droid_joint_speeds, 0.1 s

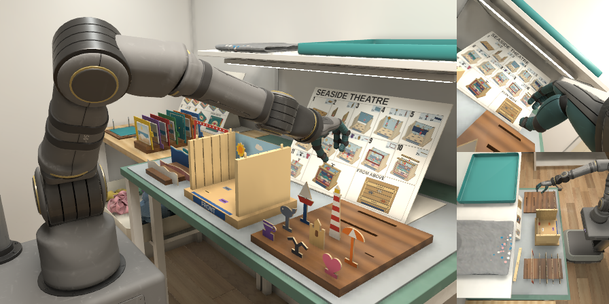R joints 97 34 82 114 -129 -3 100, 553 -137 198, 48 14 -87, 88 -7 47, 28, tips 12 20 105, 18 60 105, 3 60 105. Torso joints 475. Base. Camera -78 -665 445, 55 78 -29, 82 -58 -2

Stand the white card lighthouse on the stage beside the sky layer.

[0.27, 0.11, -0.02, 0.19, -0.22, 0.10, -0.40, 0.55, 0.000, 0.000, 0.000, 0.000, 0.000, 0.000, 0.000, 0.000, 0.000, 0.000, 0.000, 0.000, 0.00]
